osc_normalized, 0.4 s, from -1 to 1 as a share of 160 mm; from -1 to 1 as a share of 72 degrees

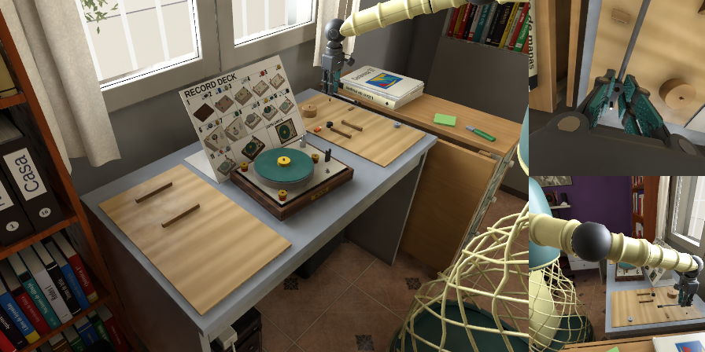R 953 -176 76, 0 0 -100, -15 99 0, 17. Base. Camera -58 888 734, 64 -46 -61, -59 -81 -1

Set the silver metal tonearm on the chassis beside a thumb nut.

[-0.323, 0.479, 0.087, 0.000, 0.000, 0.000, 1.00, 0.000, 0.000, 0.000]
